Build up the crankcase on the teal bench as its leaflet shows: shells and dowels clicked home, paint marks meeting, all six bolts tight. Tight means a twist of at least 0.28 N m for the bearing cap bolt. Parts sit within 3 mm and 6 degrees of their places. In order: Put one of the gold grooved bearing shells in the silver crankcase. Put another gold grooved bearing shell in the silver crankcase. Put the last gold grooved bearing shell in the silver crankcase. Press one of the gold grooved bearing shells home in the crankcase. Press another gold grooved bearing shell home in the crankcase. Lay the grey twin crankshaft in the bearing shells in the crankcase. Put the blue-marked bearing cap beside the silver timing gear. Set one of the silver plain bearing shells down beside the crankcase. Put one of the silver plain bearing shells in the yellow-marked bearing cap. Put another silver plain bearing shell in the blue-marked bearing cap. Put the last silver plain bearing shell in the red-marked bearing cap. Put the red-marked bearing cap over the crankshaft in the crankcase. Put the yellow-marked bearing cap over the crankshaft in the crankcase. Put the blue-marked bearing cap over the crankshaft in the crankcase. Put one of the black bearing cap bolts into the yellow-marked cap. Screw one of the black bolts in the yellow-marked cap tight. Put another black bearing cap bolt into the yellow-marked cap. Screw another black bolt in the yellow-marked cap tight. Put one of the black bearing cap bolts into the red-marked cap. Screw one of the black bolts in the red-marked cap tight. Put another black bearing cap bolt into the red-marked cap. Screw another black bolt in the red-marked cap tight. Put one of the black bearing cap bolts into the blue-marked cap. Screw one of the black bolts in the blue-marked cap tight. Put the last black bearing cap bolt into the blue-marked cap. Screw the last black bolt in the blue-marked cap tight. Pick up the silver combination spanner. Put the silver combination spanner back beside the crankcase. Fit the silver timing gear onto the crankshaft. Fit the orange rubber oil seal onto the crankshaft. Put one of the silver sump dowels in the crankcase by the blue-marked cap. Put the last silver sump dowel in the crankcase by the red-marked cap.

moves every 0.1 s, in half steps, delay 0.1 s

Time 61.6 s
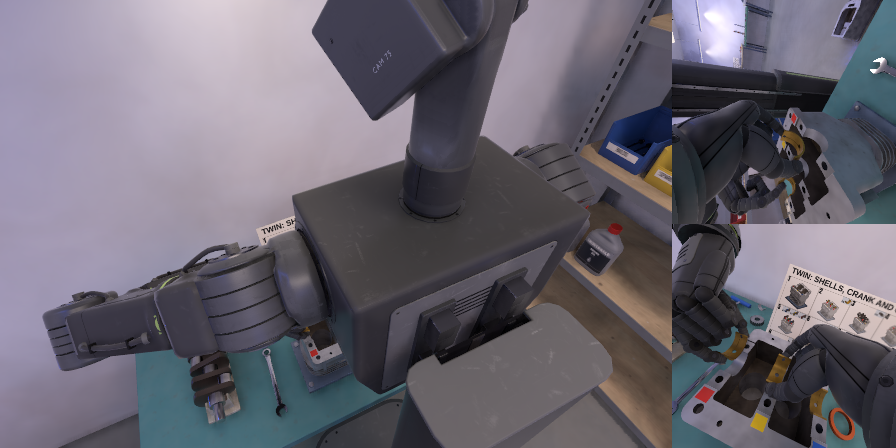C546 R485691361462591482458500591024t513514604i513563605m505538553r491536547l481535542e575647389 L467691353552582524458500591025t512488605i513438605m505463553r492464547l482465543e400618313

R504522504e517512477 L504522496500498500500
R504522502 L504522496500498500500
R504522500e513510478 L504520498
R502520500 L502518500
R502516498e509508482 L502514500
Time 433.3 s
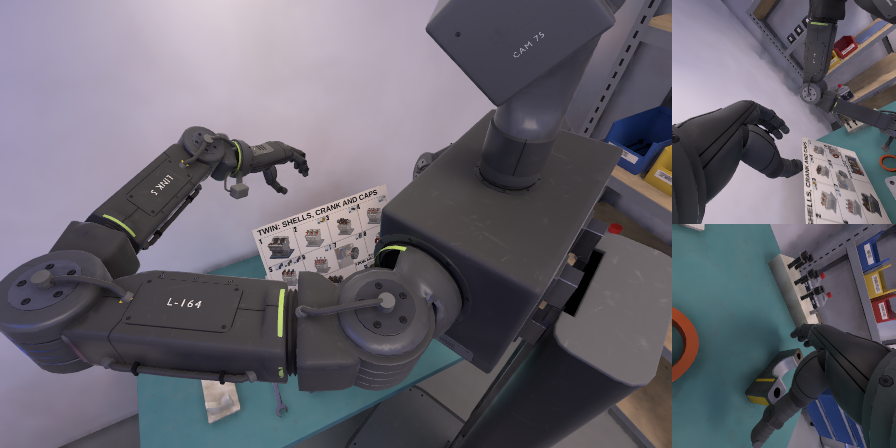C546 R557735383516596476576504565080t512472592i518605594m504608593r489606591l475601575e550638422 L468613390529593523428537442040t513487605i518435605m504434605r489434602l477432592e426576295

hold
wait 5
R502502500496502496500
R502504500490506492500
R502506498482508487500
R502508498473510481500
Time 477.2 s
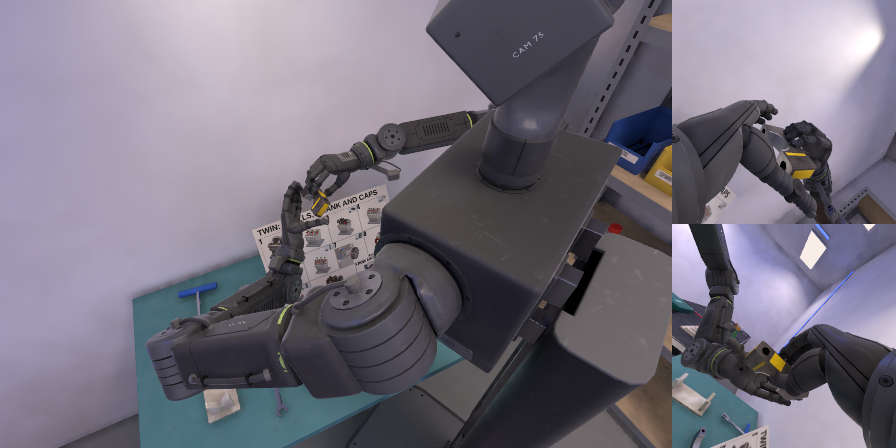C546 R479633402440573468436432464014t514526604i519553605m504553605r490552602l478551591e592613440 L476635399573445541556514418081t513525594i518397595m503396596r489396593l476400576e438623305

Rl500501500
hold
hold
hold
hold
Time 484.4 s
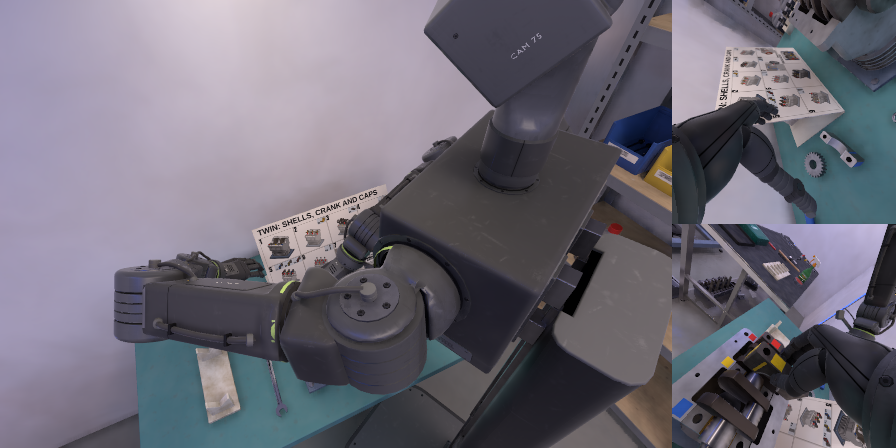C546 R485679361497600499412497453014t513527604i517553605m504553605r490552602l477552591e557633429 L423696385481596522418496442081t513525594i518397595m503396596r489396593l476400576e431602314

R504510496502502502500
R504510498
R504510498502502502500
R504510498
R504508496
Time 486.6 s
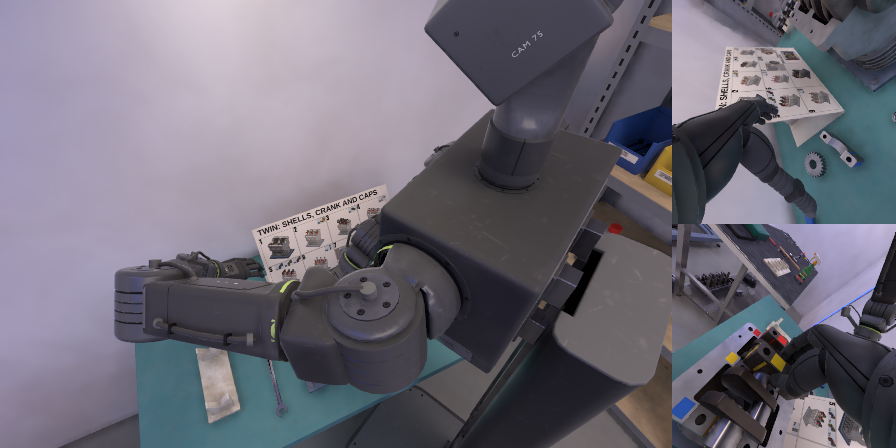C546 R486684361495600501411496454014t513527604i517553605m504553605r490552602l477552591e558635427 L423696385481596522418496442081t513525594i518397595m503396596r489396593l476400576e431602314

R502510498t501527488m500493498r500494497l500499500
R502510498
R502510498
R502510500
R502510500t500527488i499483493m500494497r500496498
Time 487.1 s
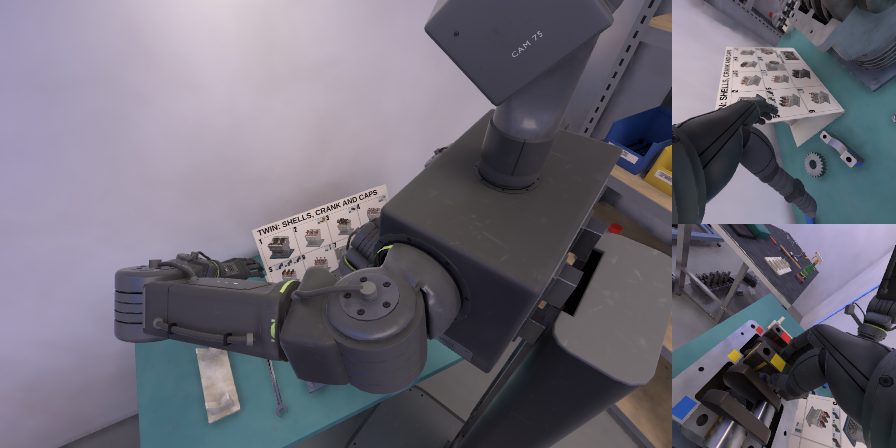C546 R485687361495600501411496454014t513526604i517553605m504553605r490552601l477551591e559636426 L423696385480596522418496442081t513525594i518397595m503396596r489396593l476400576e431602314

R504510500
R504512498t500526489i500484494
R502512498
R502510498
hold
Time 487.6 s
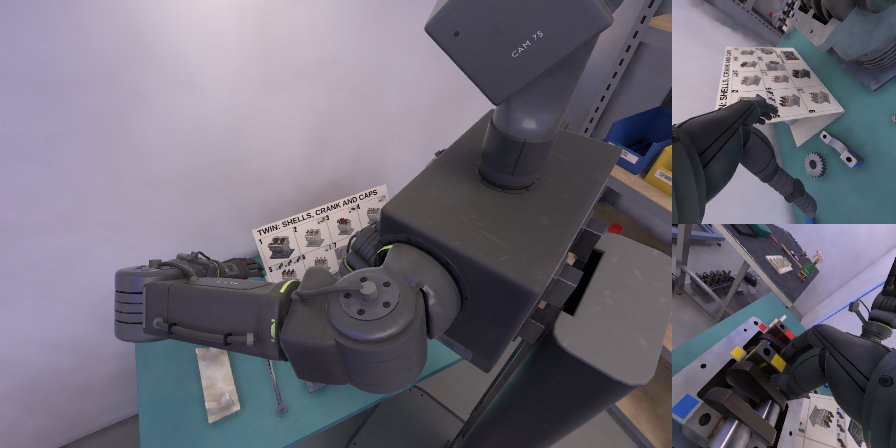C546 R486690361495600501411496454014t513526604i517553605m503553605r490552601l477551591e559637426 L423696385480596522418496442081t513525594i518397595m503396596r489396593l476400576e431602314

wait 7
R502498500t500523491i499486495m500495498r501497499
R502498502t499516495i499489497m500497499r501498499
Rt499511496i500492497m500498499
Rt499508498i500493498m500499500r500499500
Rt499507498i500495498r500499500
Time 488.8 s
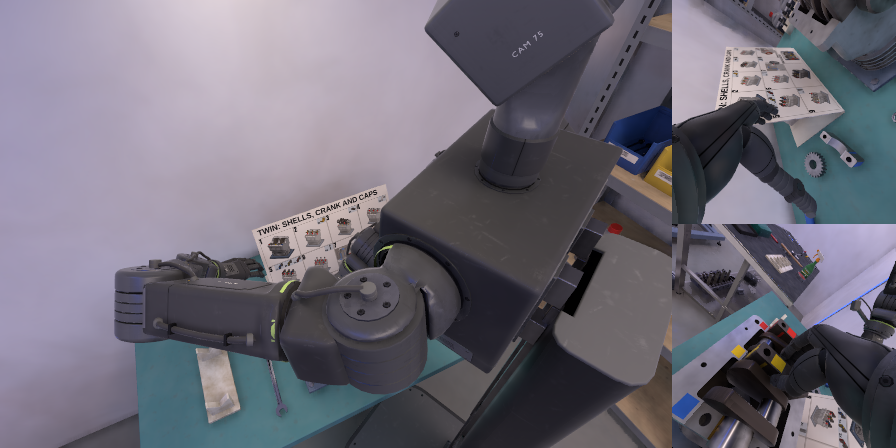C546 R485691361495600501411496454015t512526604i517553605m503553605r490553601l477551591e559637425 L423696385480596522418496442081t513525594i518397595m503396596r489396593l476400576e431602314

Rt500506499i500496499m500499500r499500500
Rt500505499i500497499m501500500r500499500l500501500
Rt501504499
Ri500497499r500499500
Rt501503499i500498499
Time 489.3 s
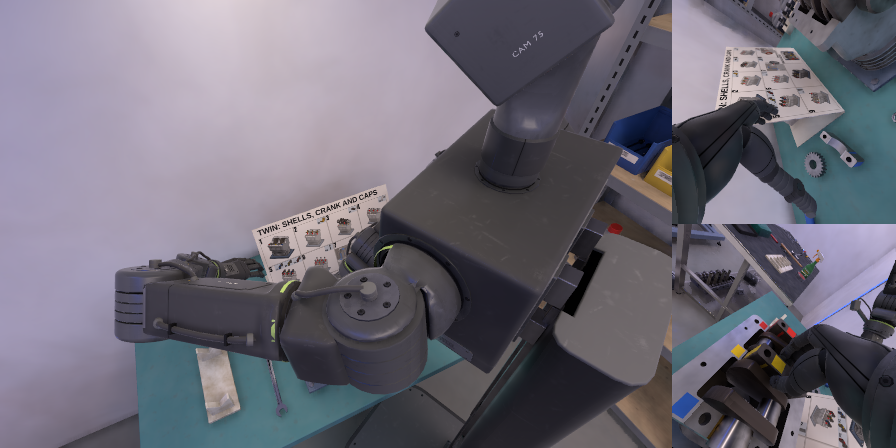C546 R486691361495600501411496454017t512524604i517554605m504554605r490553602l477551591e559637425 L423696385480596522418496442081t513525594i518397595m503396596r489396593l476400576e431602314

R502498498
hold
Rt500505499i500497499m499499499
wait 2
Rt500504499i500497500m500499500
hold
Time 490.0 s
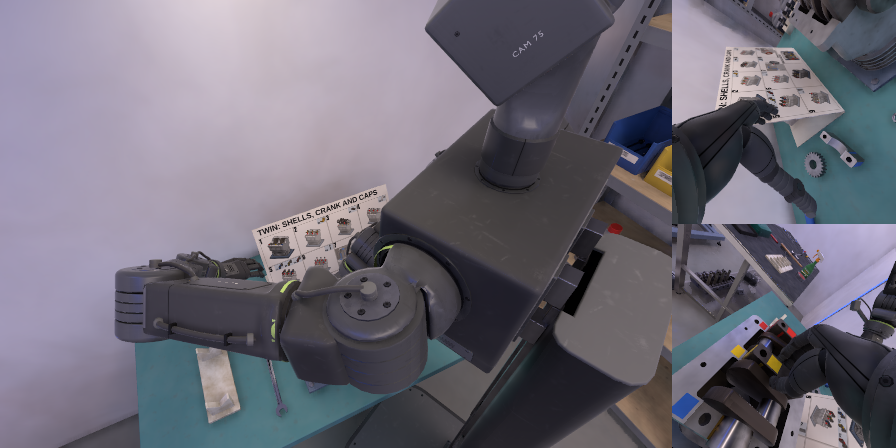C546 R485691361495600501411496454018t513523604i518554605m503554605r490553602l477552591e559637425 L423696385480596522418496442081t513525594i518397595m503396596r489396593l476400576e431602314

Rl500501500
hold
R502500500t500503500i500498500
Rt500501500i500500499m500501500l500499500
Rt500499500i500501500r500501500l500501500
Rt500498500i500502500m500502500r500502500
Rt500497500i500503500m500503500r500503500l500503500
Rt500497500i500503500m500503500r500504500l500503500
Rt500494500i500505500m500505500r500507500l500509500
Rt501494500i500504500
Rm500503500l500506500
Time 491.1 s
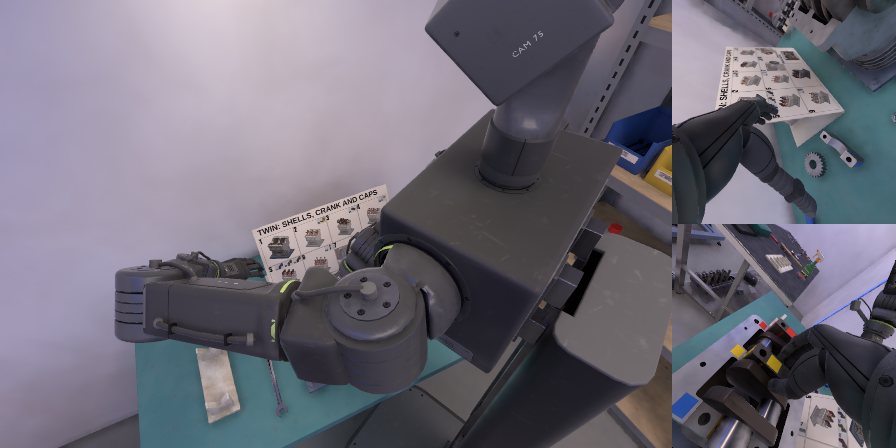C546 R485691361495600501411496454027t512519604i518558605m503558605r490558602l477557591e559637425 L423696385480596522418496442081t513525594i518397595m503396596r489396593l476400576e431602314

Rt501500500
Rt500502500
hold
R502492498
R502474498
R504450504498498500500
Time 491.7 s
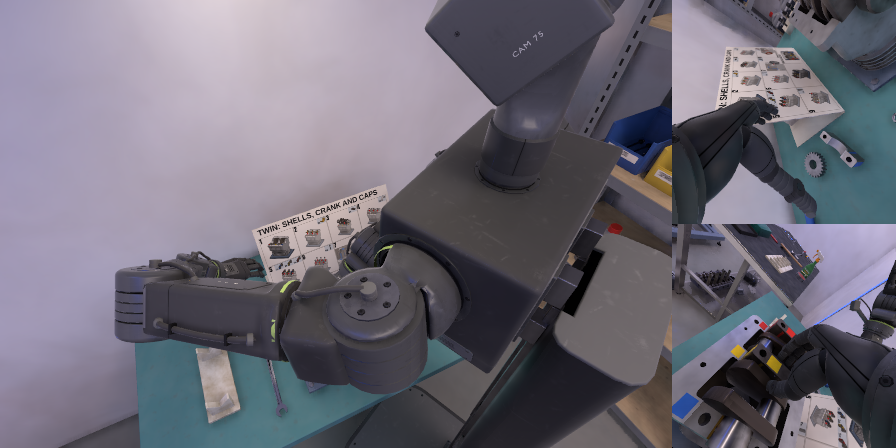C546 R485690361495600501411496454031t513517604i518561605m503561605r490562602l477563591e559637425 L423696385480596522418496442081t513525594i518397595m503396596r489396593l476400576e431602314

R506426516494496498500
R509412534490494496500e502440552
R510412556482492497500
R512414570476490499500
R510416578474490503500
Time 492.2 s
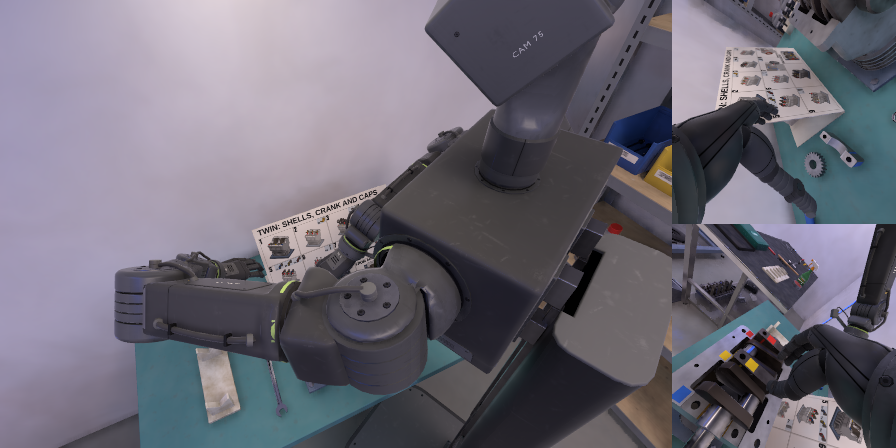C546 R487675367496600495413494451031t513517604i518561605m503561605r490562602l477563591e560629433 L423696385481596522418496442081t513525594i518397595m503396596r489396593l476400576e431602314

R508412580474492509500
R506410576474496515500
R506408574477498521500
R506406570479500523500
R506406570483502527500
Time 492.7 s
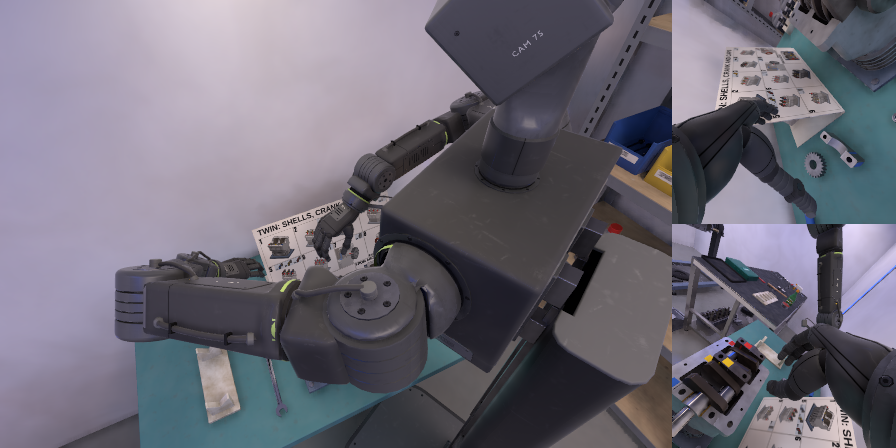C546 R488657382489597477417478449031t513517604i518561605m503561605r490562602l477563591e572612444 L423696385481596522418496442081t513525594i518397595m503396596r489396593l476400576e431602314

R504404568485504528500
R504404568487506530500
R504404568489508530500
R504404566491508532500
R506406562493510532500
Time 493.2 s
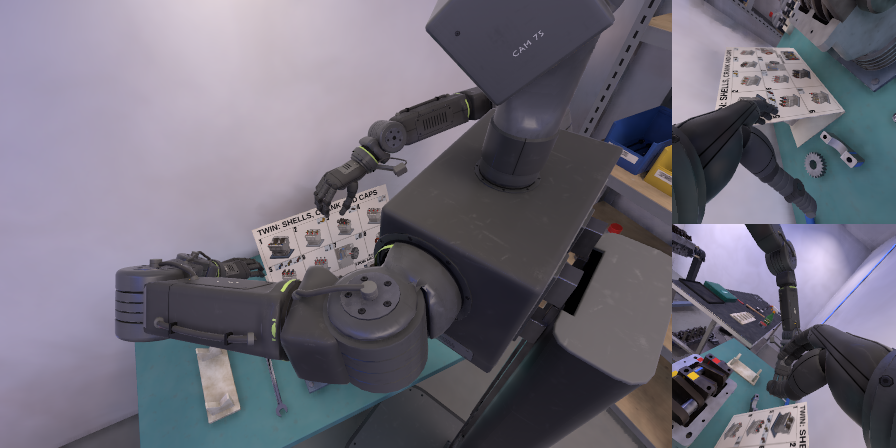C546 R488638396469590469422457455031t513517604i518561605m503561605r490562602l477563591e587601446 L423696385480596522418496442081t513525594i518397595m503396596r489396593l476400576e431602314

R508408558495510532500
R509418550497510528500
R509430540499508524500
R505446530501508518500
R503464520500506512500
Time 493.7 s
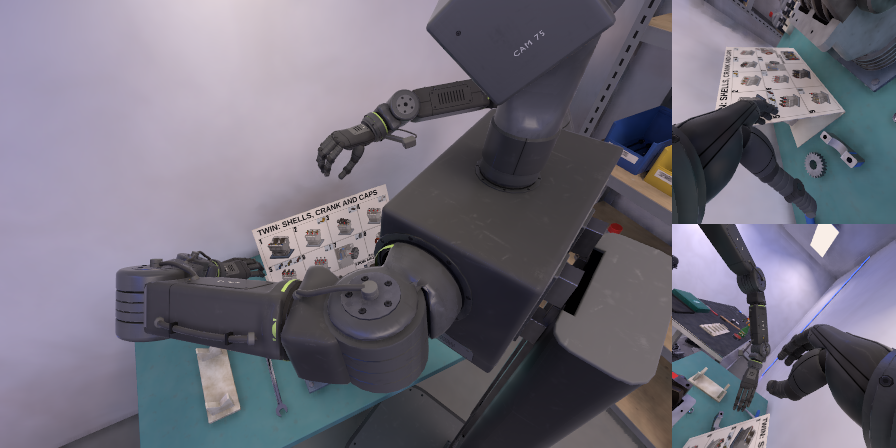C546 R489620407450581469429441461031t513517604i518561605m503561605r490562602l477563591e598596443 L423696385480596522418496442081t513525594i518397595m503396596r489396593l476400576e431602314

hold
hold
R502496500500500502500
hold
R502498498
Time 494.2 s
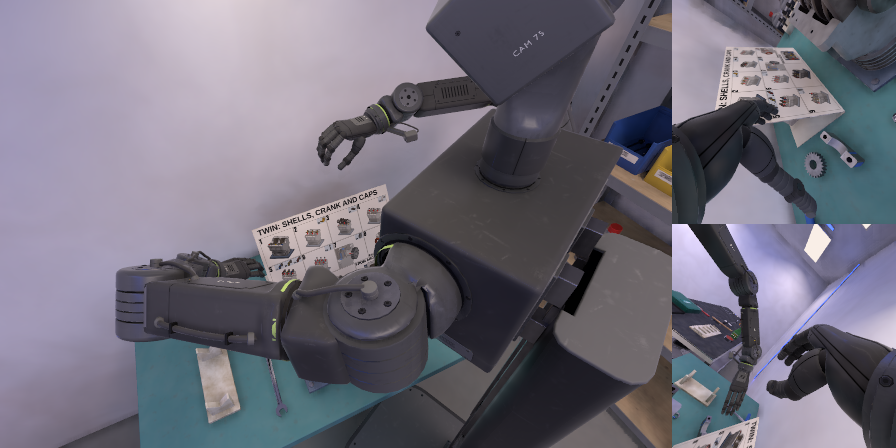C546 R489617409446579470431439462031t513517604i518561605m503561605r490562602l477563591e601596442 L423696385480596522418496442081t513525594i518397595m503396596r489396593l476400576e431602314

hold
hold
hold
R500500496
hold
hold
R500498496
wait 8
R502502496 L502500496
R502512496e496508502 L502510498e500518500
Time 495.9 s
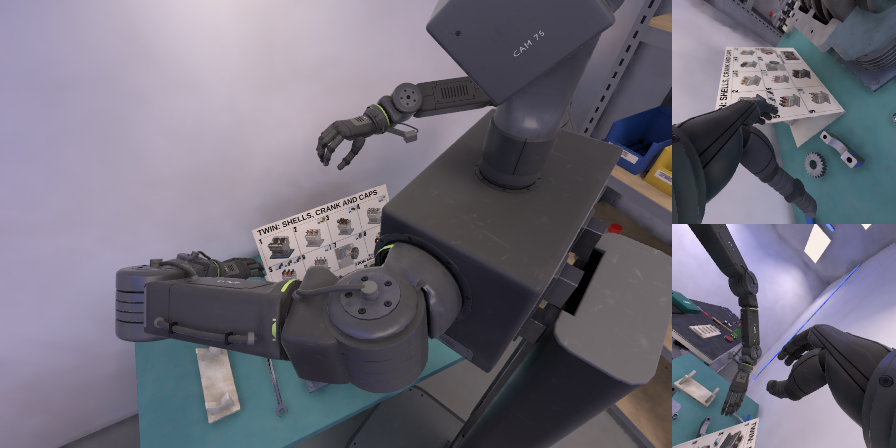C546 R489617409446579470431438462031t513517604i518561605m503561605r490562602l477563591e600596442 L423696385480596522418496442081t513525594i518397595m503396596r489396593l476400576e431602314

R502528496e496526502 L502528498e500534500
R502546498e496546502 L500548498e502554500
R500560498e498560500 L500562498e504566504
R500566498e498562500 L500564498e504568504
R502564498e496562500 L502562498e504566504
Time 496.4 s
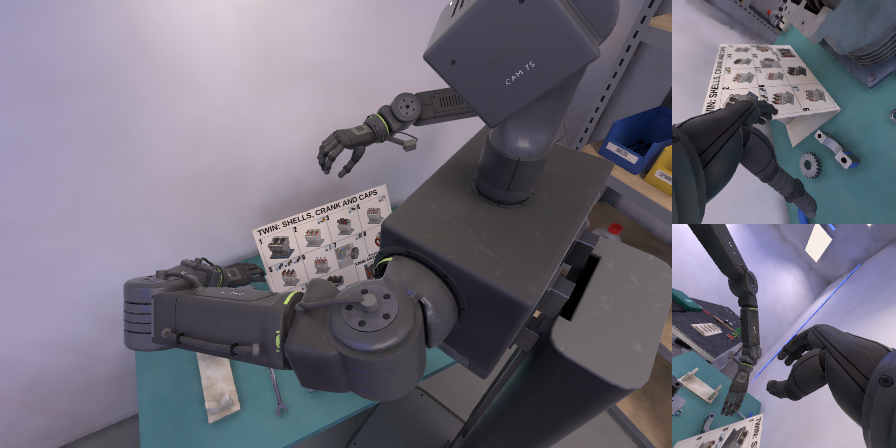C546 R489622409446579470431438462031t513517604i518561605m503561605r490562602l477563591e600601443 L423701385480596522418496442081t513525594i518397595m503396596r489396593l476400576e431609314

R502558498e498558500 L502558498e502560504
R502554498e498558500 L502554498e502558502
R502546498e496552502 L502546498e500550502
R502532498e496542502 L500530498e498536498
hold
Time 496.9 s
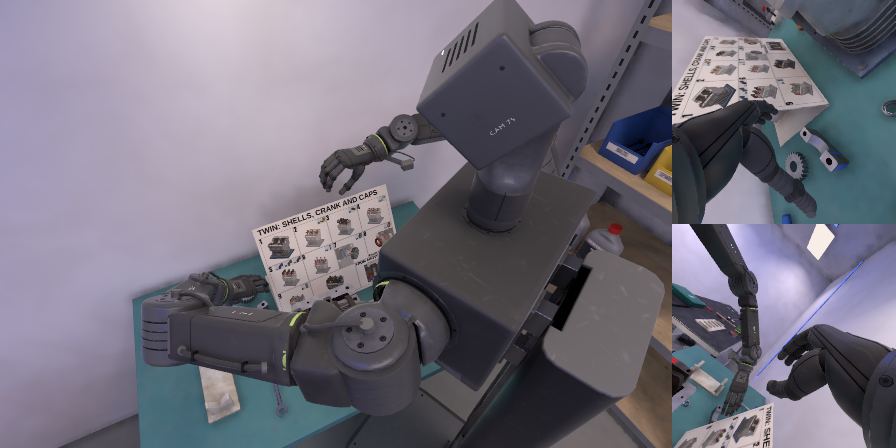C546 R489636409446579470431438462031t513517604i518561605m503561605r490562602l477563591e601613443 L423715385480596522418496442081t513525594i518397595m503396596r489396593l476400576e431621314

hold
hold
hold
L502500498t500500501m500501501
L502506498t500499501i499502501m500501500
L502510498i499500500
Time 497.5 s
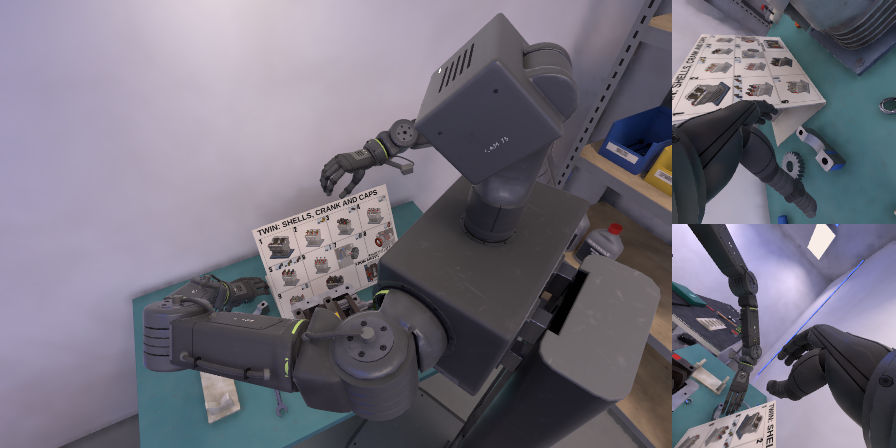C546 R489638409446579470431438462031t513517604i518561605m503561605r490562602l477563591e601616443 L423717385480596522418496442081t513525594i518397595m503396596r489396593l476400576e431623314

L502512498t500501499
L502512498t500501500
L502514498m500500501
L502514498500498500500
L502514498
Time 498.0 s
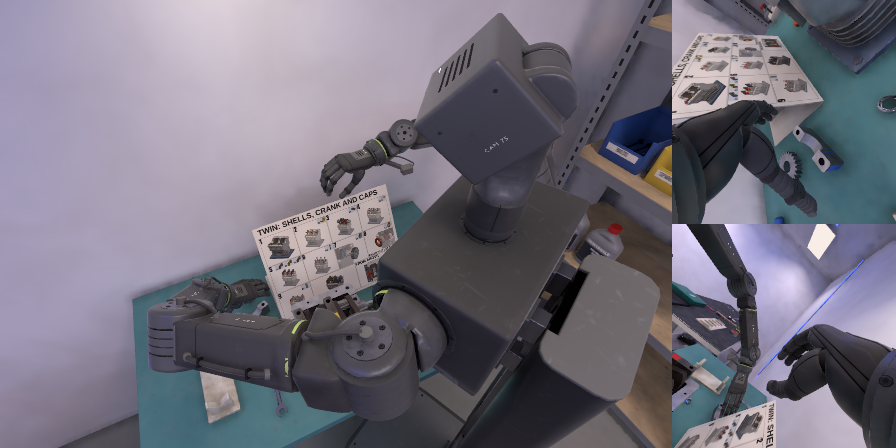C546 R489638409446579470431438462031t513517604i518561605m503561605r490562602l477563591e601616443 L423719385480596522418496442081t513525595i517397595m503397596r489396593l476400576e432625314

L500514498
L500514500
L502512500
L502514498
L502514498
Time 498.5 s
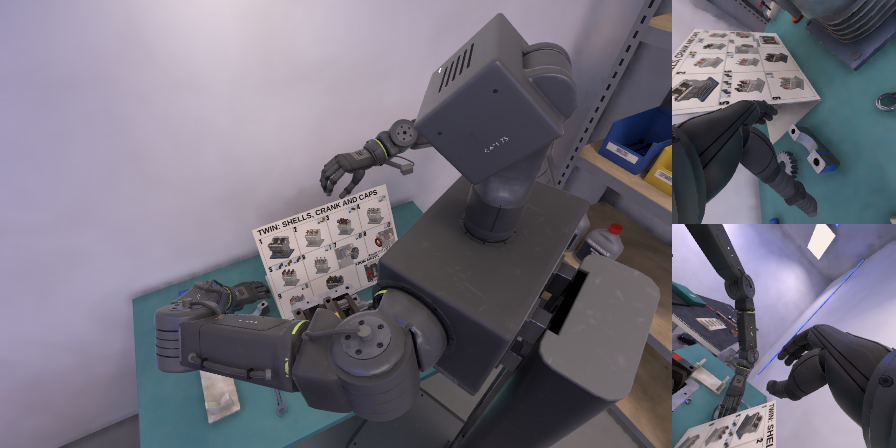C546 R489638409446579470431438462031t513517604i518561605m503561605r490562602l477563591e601616443 L423723385480596521419496442081t513525595i517397595m503397597r489396593l476400576e433628315

L502514498
L500514498498498502500
L502514498
L500514498
L500512500
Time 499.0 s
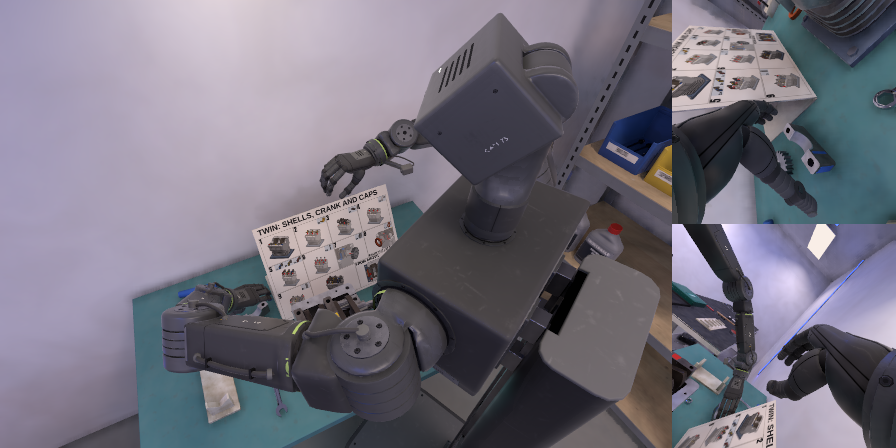C546 R489638409446579470431438462031t513517604i518561605m503561605r490562602l477563591e601616443 L423726385480596521419496441081t513525595i517397595m503397597r489396593l476400576e434631317

hold
R500498496
hold
hold
hold
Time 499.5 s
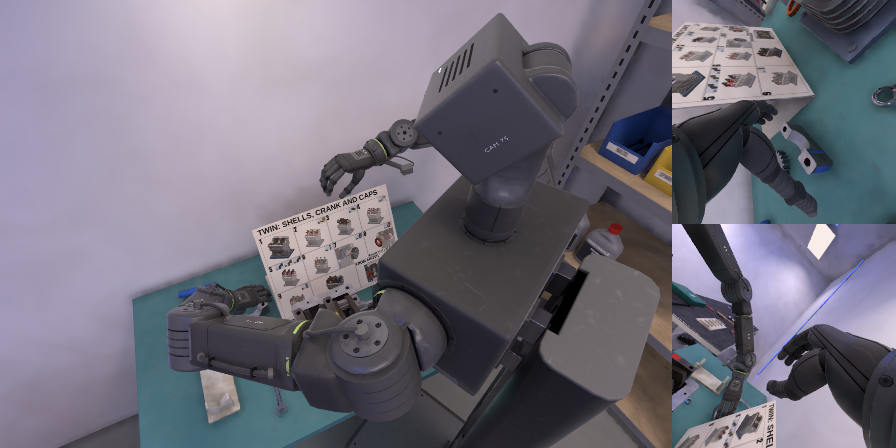C546 R489638409446579470431438462031t513517604i518561605m503561605r490562602l477563591e601616443 L423727386480596520419495441081t513525595i517397595m503397597r489396593l476400576e435632317

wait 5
L502500498
L502504498
L504508498502500500500
L504512498
L504512498
L502512500
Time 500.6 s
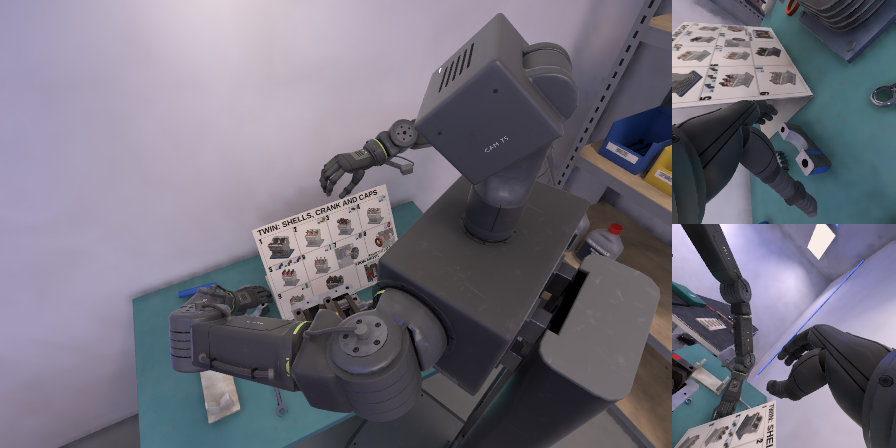C546 R489638409446579470431438462031t513517604i518561605m503561605r490562602l477563591e600616443 L423729386480596521419496441081t513525595i517397595m503397597r489396593l476400576e436634317

L502514498
L504514498
L502514498
L502514498
L500514498
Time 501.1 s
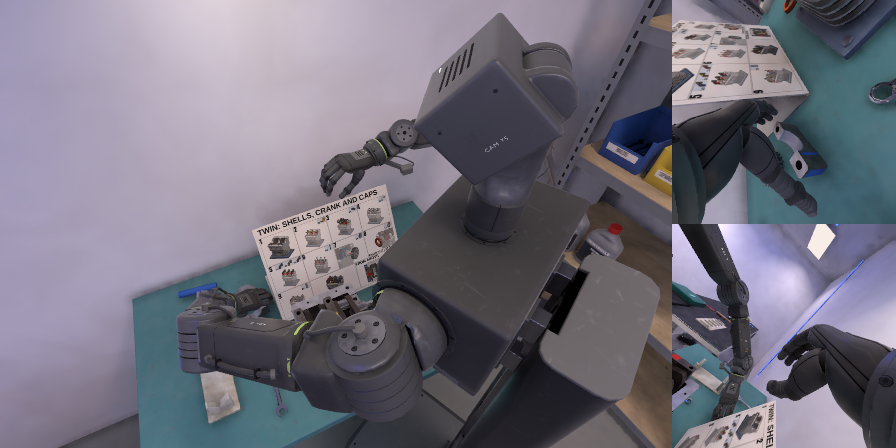C546 R489638409446579470431438462031t513517604i518561605m503561605r490562602l477563591e600616443 L424732386480596521419496441081t513525595i517397595m503397597r489396593l476400576e437637318

L502514498502500498500
L502512498
L502514498
L502512498
L502512498
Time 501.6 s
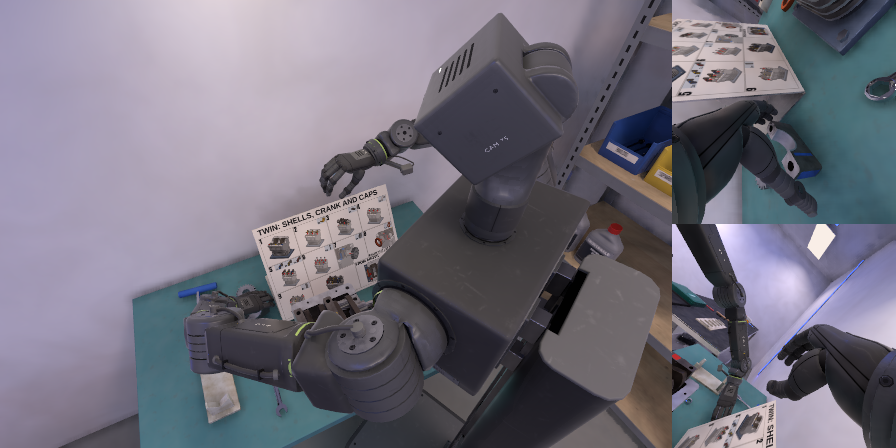C546 R489638409446579470431438462031t513517604i518561605m503561605r490562602l477563591e600616443 L424735386481596522419497441081t513525595i517397595m503397597r489396593l476400576e440640320

L502512498
L500510498
hold
hold
hold
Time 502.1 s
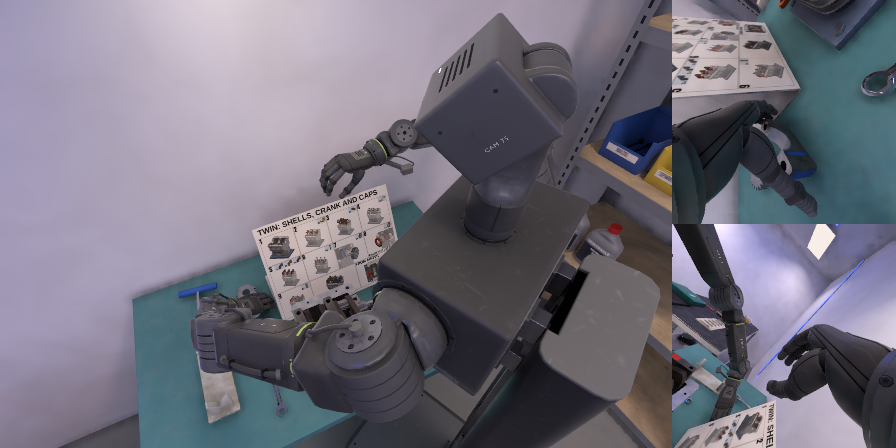C546 R489638409446579470431438462031t513517604i518561605m503561605r490562602l477563591e600616443 L423738386481596522419497441081t513525595i517397595m503397597r489396593l476400576e442643321

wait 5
Lt500496502i500504503m500505503r500505503l500505504
Lt500490506i500510507m500510507r500510507l500510508
Lt500488507i500512508m500512508r500512508l500511508
Li500513507m500512505r500512506l500510506
L500498496t500493503i500515504m500499498r500503501
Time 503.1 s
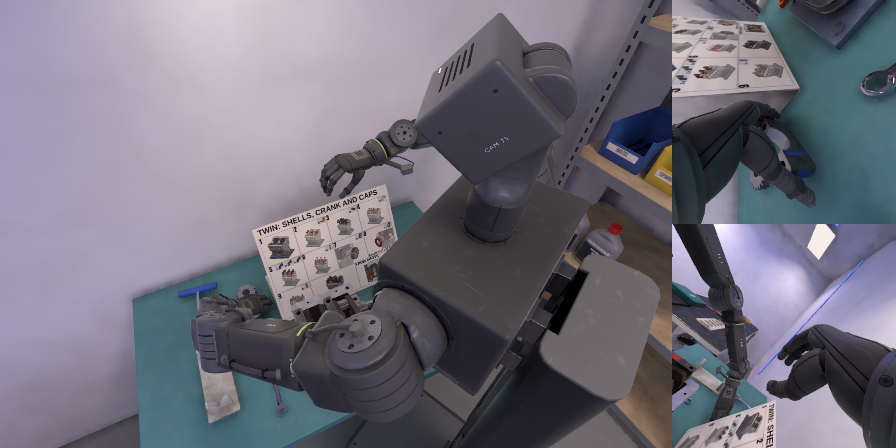C546 R489638409446579470431438462031t513517604i518561605m503561605r490562602l477563591e600616443 L424738386481596522419497441081t513517601i517405601m503403603r489404599l477411585e443643321

Lt500491503i500503501m500504500r500501500l500499500
Lt499476505i500505501m501508501r501502501
Lt500463504i500510502m501515503r501505502
Lt500460502i500517503m501518503r501508502
Lt500462501i499515502m501524503r501511503l500499500
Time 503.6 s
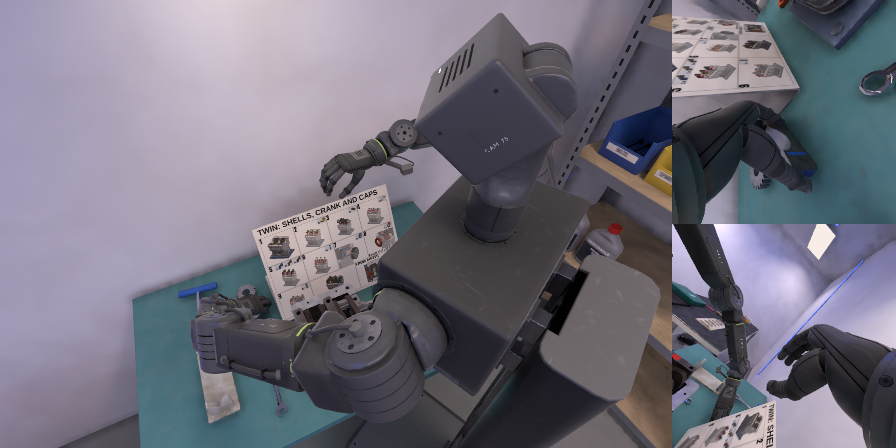C546 R489638409446579470431438462031t513517604i518561605m503561605r490562602l477563591e600616443 L423738386481596522419497441081t513508604i517416605m503404602r489405600l477416588e442643321

Lt499463500i499509501m501528503r502513503l500502501
Li499505501m502529503
Lt498464500i499502501
hold
hold
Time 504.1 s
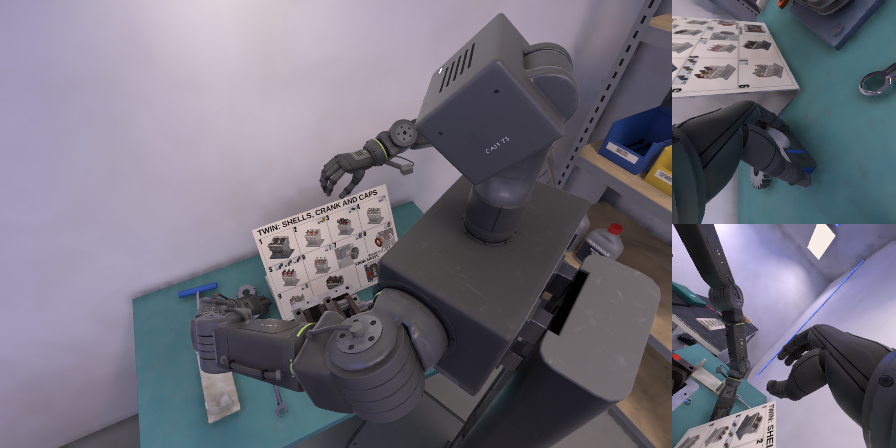C546 R489638409446579470431438462031t513517604i518561605m503561605r490562602l477563591e600616443 L423738386481596521419497441075t514504605i518428608m501403603r487405600l477417588e442643321

L502496500t497464500i498501500m503530503r504513503
L502490498
L502486498
L502484498t495464500
L500480498
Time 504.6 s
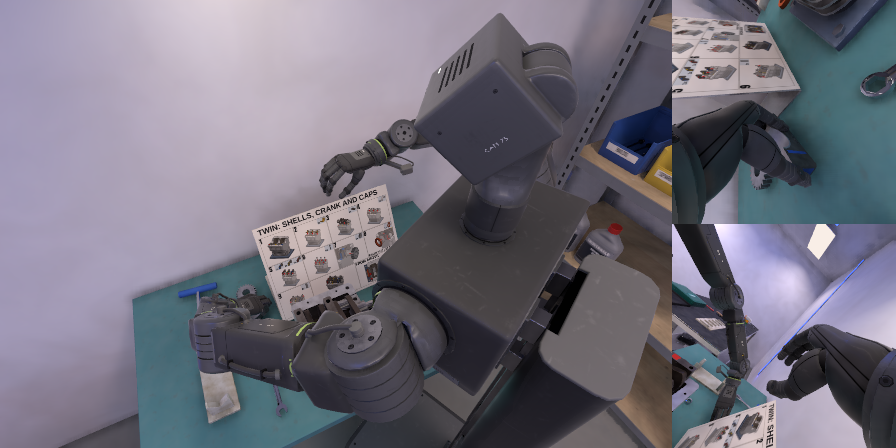C546 R489638409446579470431438462031t513517604i518561605m503561605r490562602l477563591e600616443 L423737386481596521419497441075t514503605i518429608m501403603r488405599l477417589e441642321

L502480498t495465499m504531502r504514504
L502482496
hold
Lt495466499r503516504
hold
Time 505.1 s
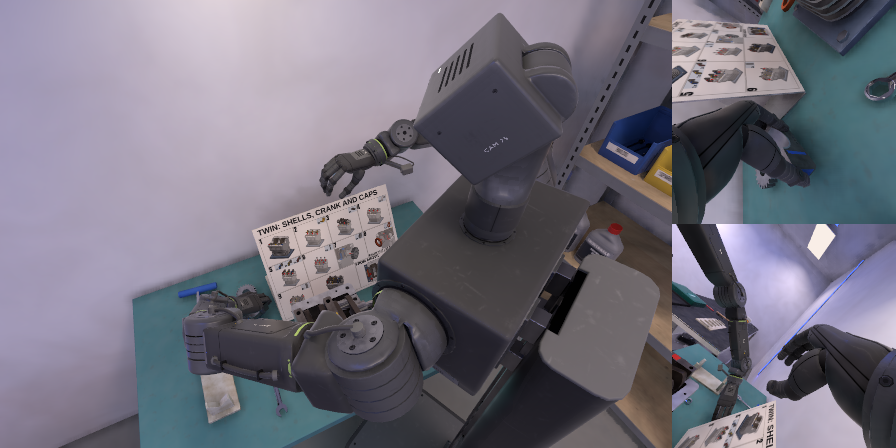C546 R489638409446579470431438462031t513517604i518561605m503561605r490562602l477563591e601616443 L423734386481596522419497441074t513503605i518429608m503403603r489404599l477417589e439639319

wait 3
Lt497466500m503532502r502517504
hold
hold
Li500501500
Li500489498
Li500487498
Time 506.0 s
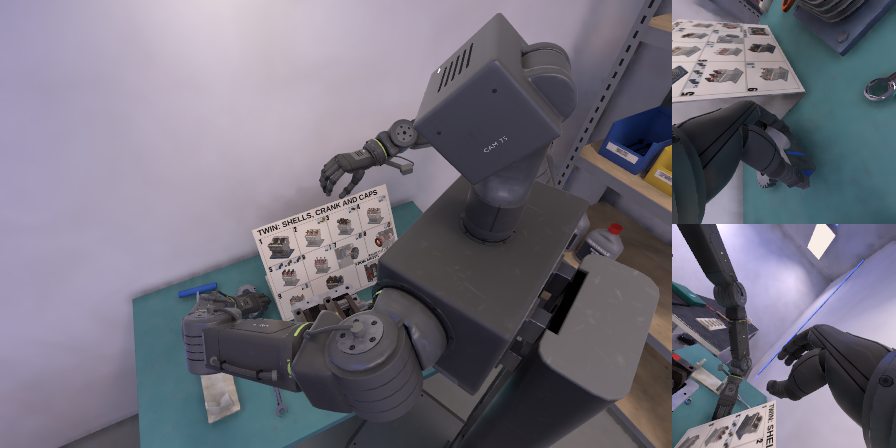C546 R489638409446579470431438462031t513517604i518561605m503561605r490562602l477563591e601616443 L423734386481596522419497441075t512504605i518429608m503403603r489405599l477417589e439639319

Li499487497
Li498487496
Li498485494
Li500491496m501531502
hold
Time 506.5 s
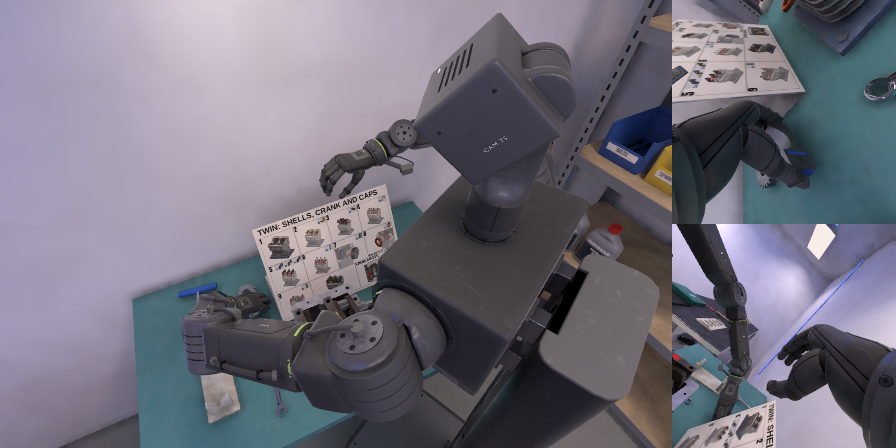C546 R489638409446579470431438462031t513517604i518561605m503561605r490562602l477563591e601616443 L423734386481596522419497441081t512504605i517409604m504403603r490405599l477417589e439639319

hold
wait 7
R502490498e496494500 L502488498e500492504
R502476498e496480500 L502474498e500476504
R502458498e496464502 L502454498e498458502
R502442496e496452502 L502438498e494442498
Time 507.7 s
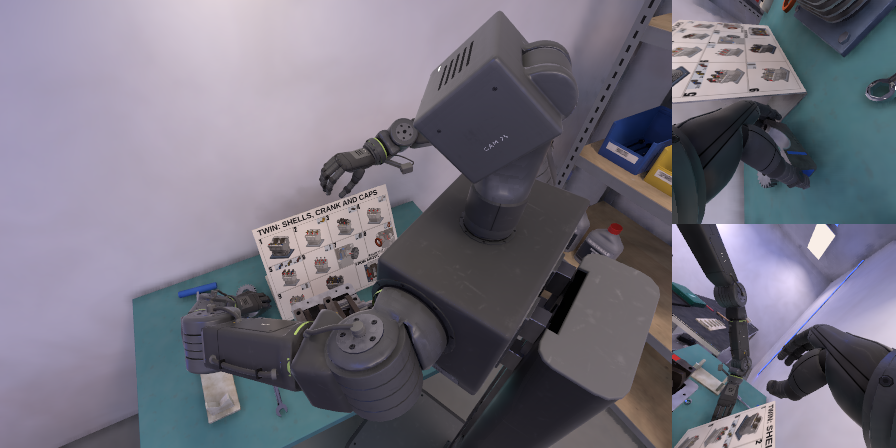C546 R489637409446579470431438462031t513517604i518561605m503561605r490562602l477563591e601615443 L423733386481596522419497441081t512504605i517406601m503404603r490405600l477417589e439638319

R502440496e496450502 L502436498e496442498
R502442496e496450502 L502438498e498446500
R502446498e496450502 L502444498e502450502
R500448498e496450500 L502446498e502452502
R502450498e496452500 L502448498e502452502
